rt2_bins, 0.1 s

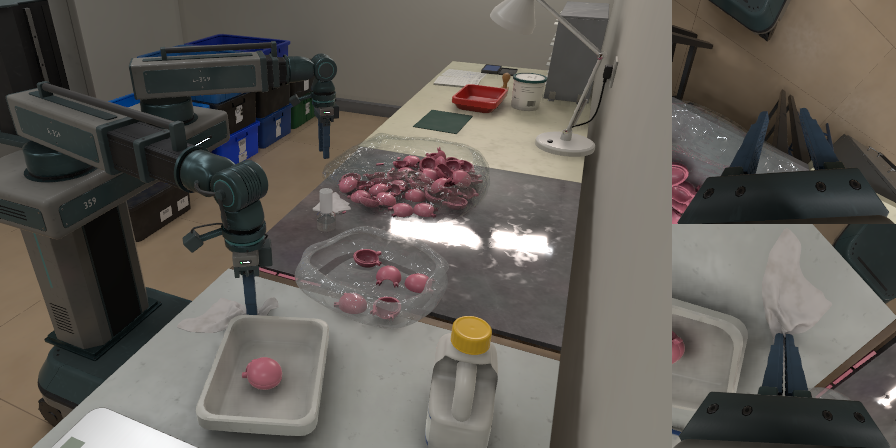R 574 -281 13, 0 0 -100, -53 85 0, 2. L 377 427 13, 0 0 -100, -62 79 0, 46. Camera 1004 -882 602, -36 79 -50, 91 41 0

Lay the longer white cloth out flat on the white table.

0 128 128 128 128 128 128 237 128 128 128 128 128 128 109
